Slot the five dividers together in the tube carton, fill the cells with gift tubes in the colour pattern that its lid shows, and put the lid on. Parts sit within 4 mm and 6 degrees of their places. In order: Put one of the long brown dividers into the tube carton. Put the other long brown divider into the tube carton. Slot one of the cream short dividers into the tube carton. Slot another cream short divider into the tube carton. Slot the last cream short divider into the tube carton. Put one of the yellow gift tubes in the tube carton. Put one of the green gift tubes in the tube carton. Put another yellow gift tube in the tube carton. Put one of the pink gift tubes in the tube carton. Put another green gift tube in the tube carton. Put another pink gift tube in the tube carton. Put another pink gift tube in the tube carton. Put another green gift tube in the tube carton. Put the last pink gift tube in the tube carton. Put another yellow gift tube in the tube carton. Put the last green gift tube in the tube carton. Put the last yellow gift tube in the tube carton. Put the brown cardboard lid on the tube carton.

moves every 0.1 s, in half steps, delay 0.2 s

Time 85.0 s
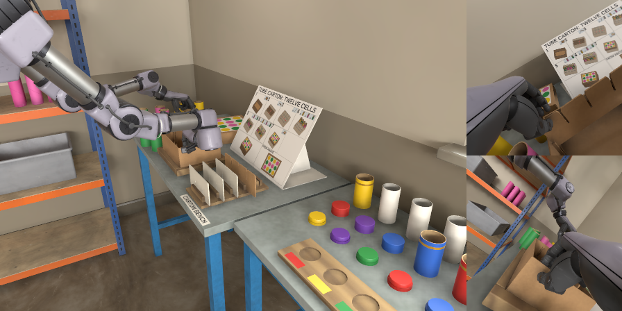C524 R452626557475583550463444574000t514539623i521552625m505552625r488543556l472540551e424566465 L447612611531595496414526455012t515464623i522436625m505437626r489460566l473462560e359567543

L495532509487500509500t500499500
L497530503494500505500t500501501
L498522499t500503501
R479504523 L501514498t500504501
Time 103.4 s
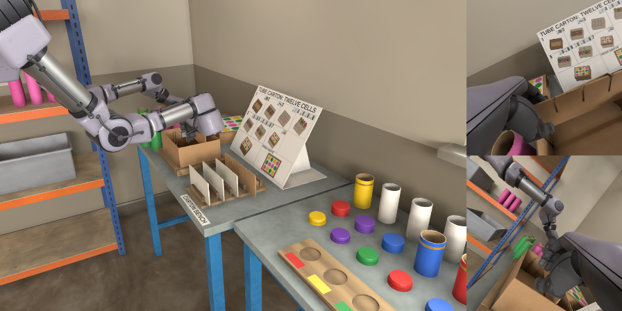C524 R453611554474581552464442573021t515529624i522565625m505565625r489540566l473537560e419571460 L446615607523597488414514451022t515472624i522434625m505435625r489460566l473462560e361567542

L520484466518504516500
L528500454523504521500
L529508450521502521500
L524508459516502515500
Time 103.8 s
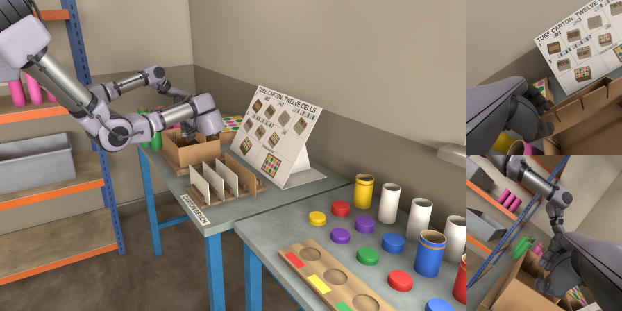C524 R453611554474581552464442573021t515529624i522565625m505565625r489540566l473537560e419571460 L448608605514599498412512453022t515472624i522434625m505435625r489460566l473462560e365567536

L519510464512502510500
L516510467507502506500
L511506478503500503500
L504502493
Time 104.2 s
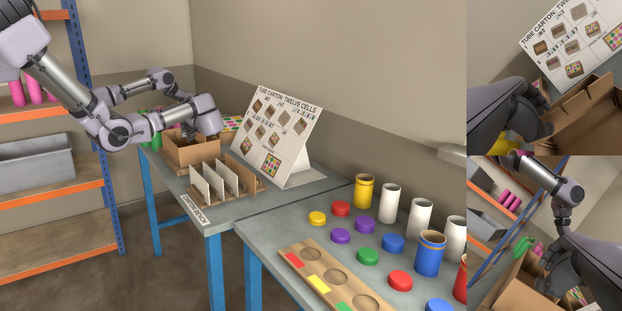C524 R453611554474581552464442573021t515529624i522565625m505565625r489540566l473537560e419571460 L453610596503599510410507456022t515472624i522434625m505435625r489460566l473462560e372566527

hold
Lt500498500i500502500m500501500
Lt500495500i499505500m500504500
hold
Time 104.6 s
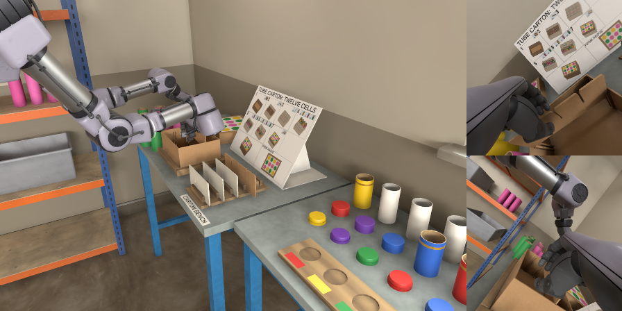C524 R453611554474581552464442573021t515529624i522565625m505565625r489540566l473537560e419571460 L454611594502599511410506456022t515472624i522434625m505435625r489460566l473462560e373566524

L500500500t500495500i499506500m500505500
Lt500496500i500505500m500505500
Lt500496500
Lt500497499i500503499m500501499
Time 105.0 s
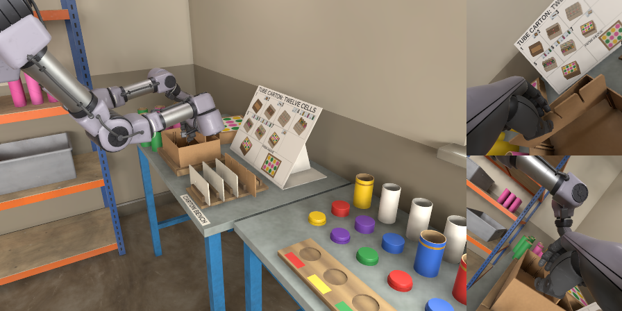C524 R453611554474581552464442573021t515529624i522565625m505565625r489540566l473537560e419571460 L454611594502599511410506456013t515467624i522439626m505439625r489460566l473462560e373566524

Lt501491497i500506498m500504498r500500498l500500498
Lt500498500i500502500m500503500r500499500l500501500
Lt500499501i500503501m500503501r500500501
Lt500504501i500498500m500502501r500500501l500500501
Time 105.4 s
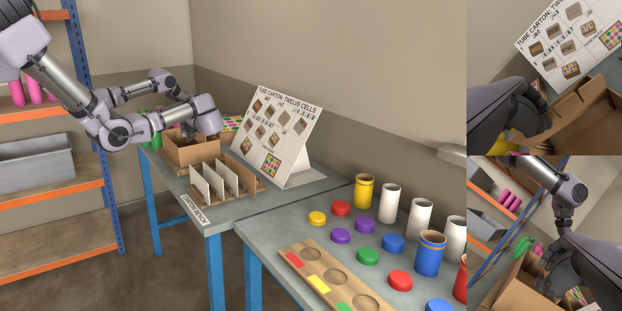C524 R453611554474581552464442573021t515529624i522565625m505565625r489540566l473537560e419571460 L454611594502599511410506456003t515462623i521445625m505443624r489460566l473462559e373566524

Lm500504501
L500500500t500496499i500503499m500501499
Lt501487496i499508498m500503497r500500498l500500498
Lt502480494i499512497m500506496r500500497
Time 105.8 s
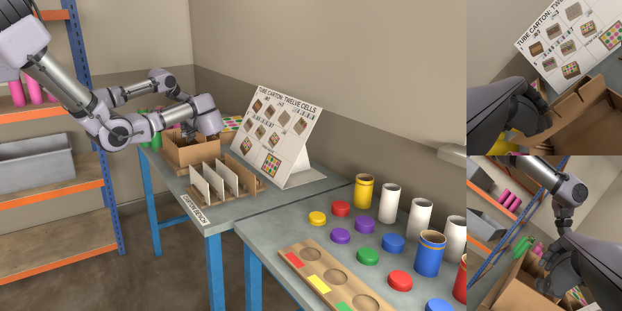C524 R453611554474581552464442573021t515529624i522565625m505565625r489540566l473537560e419571460 L454611594502599511410506456003t515464624i521445625m505446625r489460566l473463560e373566524

Lt502482493i499511496m500509495r500500497l500500497
L501496502498500501500r500500497
L503492505493500504500i499511495r500500497l500500498
L503490509491502502500m500508496r500500497l500500498
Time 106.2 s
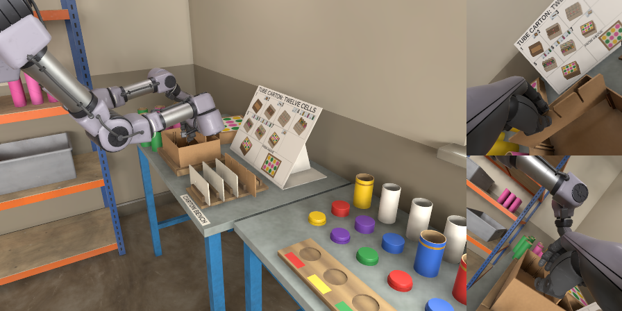C524 R453611554474581552464442573021t515529624i522565625m505565625r489540566l473537560e419571460 L454611594502599511410506456000t515460624i521447625m505447624r489460563l473463557e373566524

L502490509490502497500r500500497l500500498
L498494506491502495500
L499498504492502498500r500499497l500499498
L499504504494502498500
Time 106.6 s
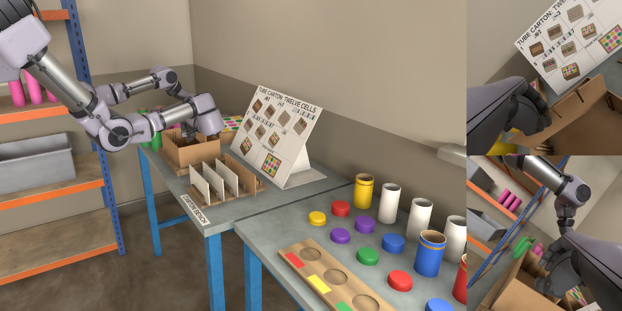C524 R453611554474581552464442573021t515529624i522565625m505565625r489540566l473537560e419571460 L455609595501600506410504457000t515460624i521447625m505447624r489460560l473462555e374564528

L499506504496500499500
L498506501t503482493r500499499l500499498
hold
hold
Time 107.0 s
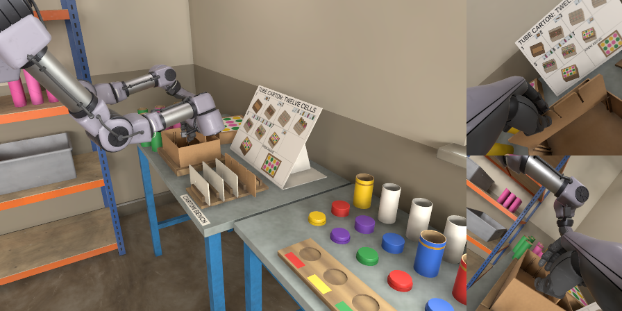C524 R453611554474581552464442573021t515529624i522565625m505565625r489540566l473537560e419571460 L455609595503600501410503457000t515460624i521447625m505447624r488459557l473462553e373564530

hold
R515504484496504501500 L498504499501500496500
R532510463489510503500 L496506499500500492500
R550516437482516505500 L496512499
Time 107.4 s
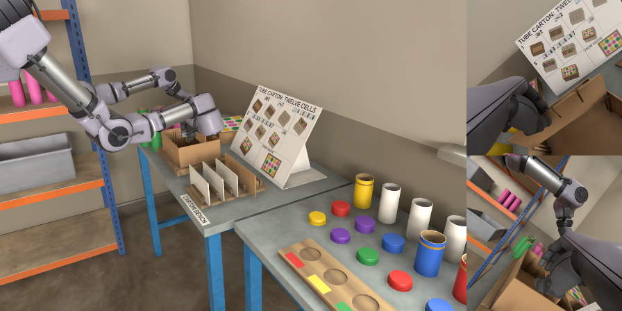C524 R453611554474581552464442573021t515529624i522565625m505565625r489540566l473537560e419571460 L455610595503600501410503457000t515460624i521447625m505447624r488458556l472461551e373564530

R561518420477520506500 L498518499
R566516409475522507500 L502524501
R565512407475524507500 L502532499i499512496m500507497r500499499l500499500
R559508405476526505500 L500542500
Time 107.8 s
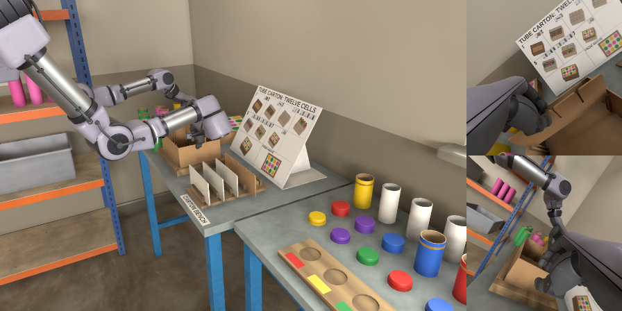C524 R464614540477587544475451584021t515529624i522565625m505565625r489540566l473537560e421574453 L454613595507600501410506457000t515460624i521447625m505447624r488458556l472461551e371566529

R560504403474526505500 L500552500
R557500400474528505500 L500558500
R557494398476528505500 L500556500
R550488400476530503500 L498544499
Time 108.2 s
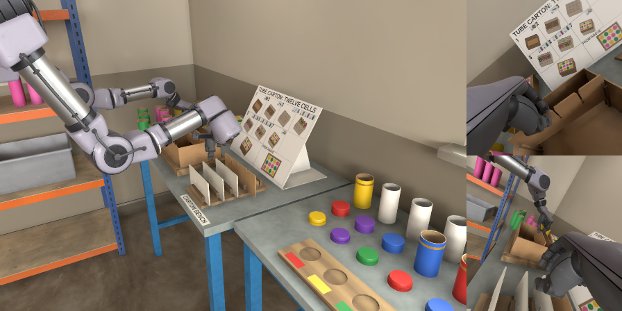C524 R477615519480593531493467594021t515529624i522565625m505565625r489540566l473537560e424577440 L454622595506600501410506457000t515460624i521448626m505447625r488457555l472460551e371565530

R548482400476530503500 L498532499
R544476398476532503500 L500516500
R542468400479534502500
R538460399479536500500
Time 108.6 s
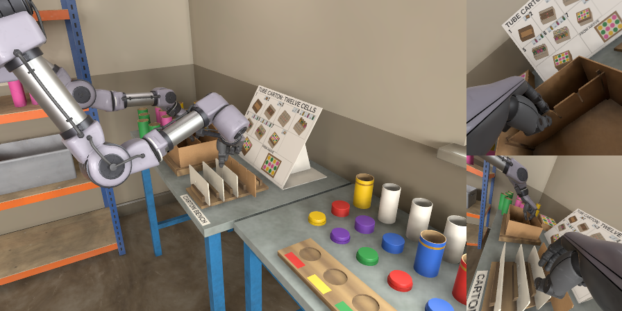C524 R488613498482597519515483597021t515529624i522565625m505565625r489540566l473537560e427578424 L454630595507600501410506457000t515460624i521448626m505447625r488457555l472460551e372564532

R532454399480538498500
R526444403480538498500
R521436406482540497500
R512428416485540494500 Li499512494m500506497
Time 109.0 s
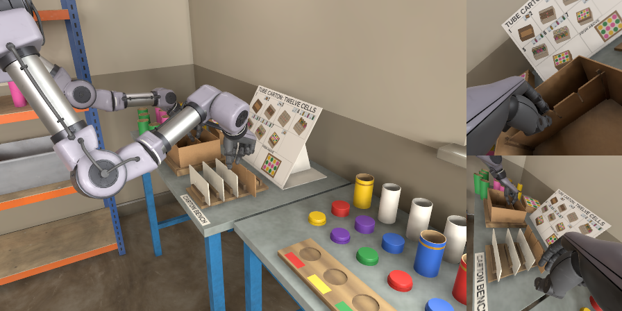C524 R495604477487599509540497592021t515529624i522565625m505565625r489540566l473537560e429576407 L454630595507600501410507457000t515460624i521448626m505447625r488457555l472460551e372564532

R504422424486540492500
R492416435490538491500
R486418448495536490500
R483434466498528491500
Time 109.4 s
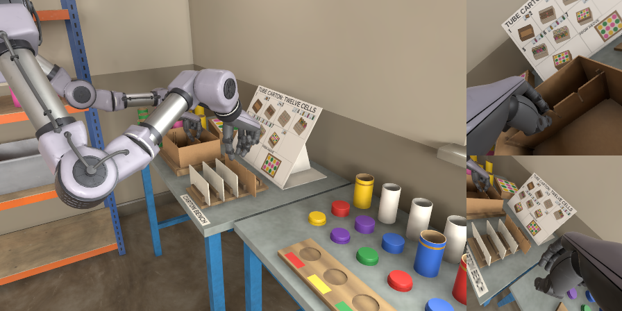C524 R498589460493600502564503577021t515529624i522565625m505565625r489540566l473537560e432568387 L454630595507600501410507457000t515460624i521448625m505447625r488457555l472460551e372564532

R483450480500520494500
R488474490499510496500
hold
R500500500
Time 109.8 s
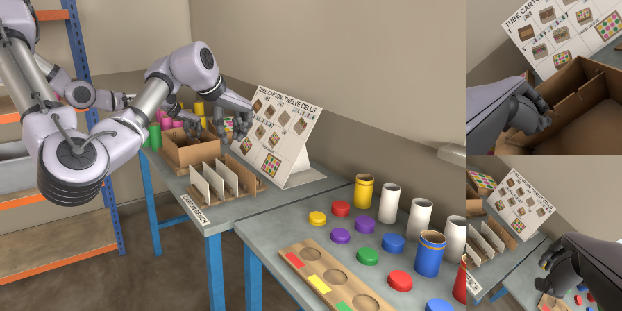C524 R495576454500600501577500564021t515529624i522565625m505565625r489540566l473537560e436557372 L454630595507600501410507457000t515460624i521448625m505447625r488457555l472460551e372564532

hold
Lt502486495i499509496m500504498
Lt501495499i500503499m500501500
L500502500t500501500i500499500m500499500
